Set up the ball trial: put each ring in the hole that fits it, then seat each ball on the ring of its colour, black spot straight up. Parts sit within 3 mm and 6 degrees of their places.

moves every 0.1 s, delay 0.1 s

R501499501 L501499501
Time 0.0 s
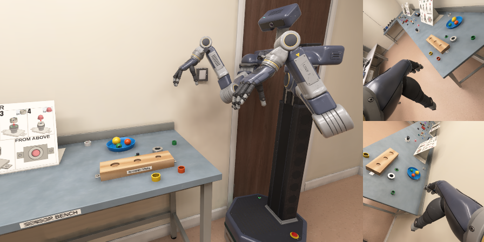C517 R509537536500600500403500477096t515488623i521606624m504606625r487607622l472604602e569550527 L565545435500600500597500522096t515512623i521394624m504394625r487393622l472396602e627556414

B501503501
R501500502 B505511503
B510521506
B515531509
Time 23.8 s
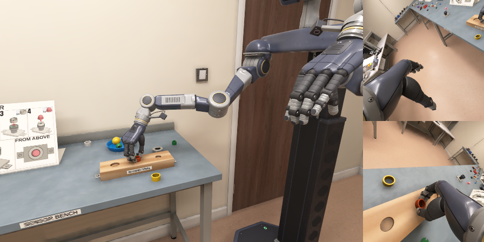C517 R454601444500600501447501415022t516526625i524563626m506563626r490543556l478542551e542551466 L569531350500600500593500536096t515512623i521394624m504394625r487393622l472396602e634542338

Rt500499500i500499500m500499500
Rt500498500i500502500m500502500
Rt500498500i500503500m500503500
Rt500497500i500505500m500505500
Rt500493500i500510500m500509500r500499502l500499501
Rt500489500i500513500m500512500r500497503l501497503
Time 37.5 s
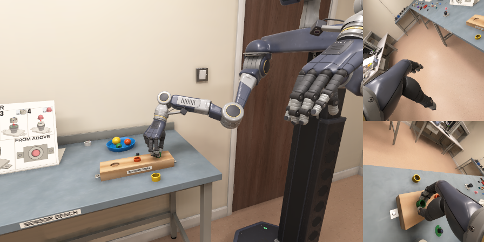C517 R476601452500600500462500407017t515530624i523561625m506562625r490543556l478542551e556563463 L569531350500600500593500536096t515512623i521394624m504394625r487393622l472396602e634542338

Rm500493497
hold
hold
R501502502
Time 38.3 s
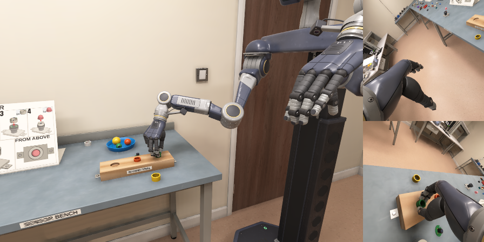C517 R476600452500600500462500407017t515530624i523561625m506562625r490543556l478542551e556563463 L569531350500600500593500536096t515512623i521394624m504394625r487393622l472396602e634542338

hold
hold
hold
hold
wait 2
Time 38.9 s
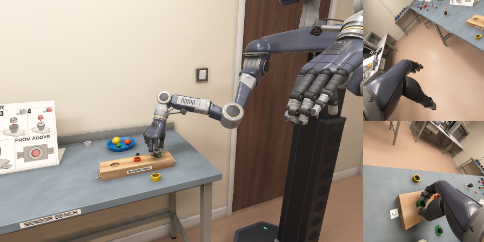C517 R476600452500600500462501407017t515530624i523561625m506562625r490543556l478542551e556563463 L569531350500600500593500536096t515512623i521394624m504394625r487393622l472396602e634542338

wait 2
R501501501
Rt500512497i499493498m500494498
R500501500
hold
R500501500
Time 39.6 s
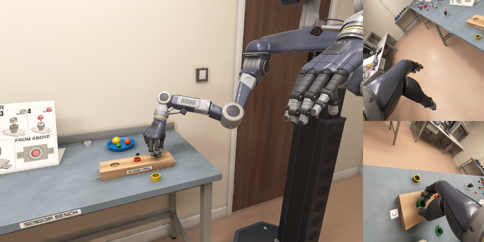C517 R476600452500600500462501407017t514529624i523561625m506562625r490543556l478542551e556563463 L569531350500600500593500536096t515512623i521394624m504394625r487393622l472396602e634542338

hold
hold
R501501501
hold
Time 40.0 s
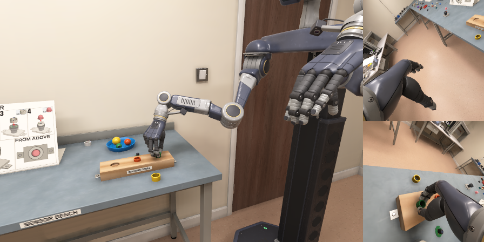C517 R476601451500600501462501408017t514529624i523561625m506562625r490543556l478542551e556563463 L569531350500600500593500536096t515512623i521394624m504394625r487393622l472396602e634542338

R500500501
hold
R501499501
hold
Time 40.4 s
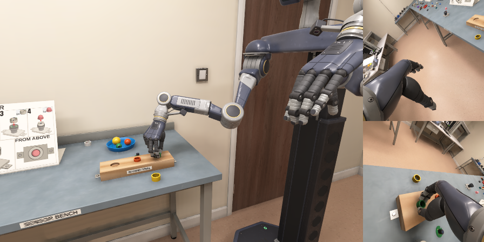C517 R476601451500600501462501407017t514529624i523560625m506562625r490543556l478542551e556563463 L569531350500600500593500536096t515512623i521394624m504394625r487393622l472396602e634542338

R501500501
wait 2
Rt501510497i499495498m500496498
Rt500503499i500498499m500498499
R500500502t500499500i500501500m500501500
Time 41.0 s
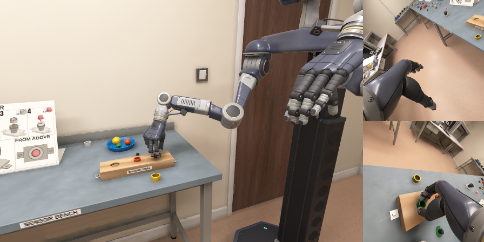C517 R476601451500600500462501407017t514529624i523560625m506562625r490543556l478542551e556564463 L569531350500600500593500536096t515512623i521394624m504394625r487393622l472396602e634542338

Rt500498500i500502500m500502500
R501500501t500497500i500504500m500504500
R501500501t500496500i500504500m500504500
Rt501489500i500513500m500512500r500498504l500499501
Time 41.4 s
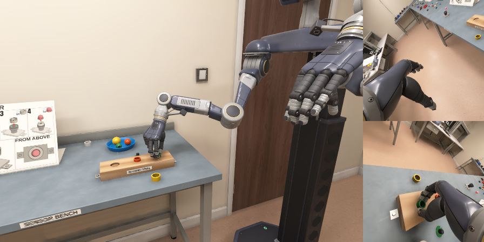C517 R476601451500600500462501407022t514526624i524563625m506564625r490543556l478542551e556564463 L569531350500600500593500536096t515512623i521394624m504394625r487393622l472396602e634542338

Rt501488500i500516500m500515500r500499503l500498505
Rr500498507l500499504
Ri500506500r500499504
Rr500500504l501500502
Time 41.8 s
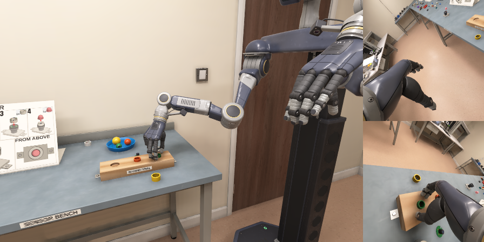C517 R476601452500600500462501407051t514514624i524580625m506580625r490541561l478540555e556564463 L569531350500600500593500536096t515512623i521394624m504394625r487393622l472396602e634542338

Rr500500502
Rr500500502l500500502
Rr500500502l500500502
Rr500500502
Rr500499501
Rl500499501
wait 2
Rl501500500
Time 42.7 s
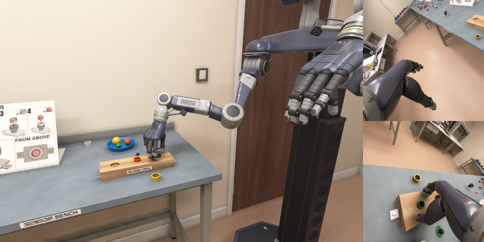C517 R476601452500600500462500407053t514513624i524580625m506581625r490540566l479539559e556564463 L569531350500600500593500536096t515512623i521394624m504394625r487393622l472396602e634542338

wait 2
R500497501
R500494501
R501490501
R501486501
R502483499e497492494
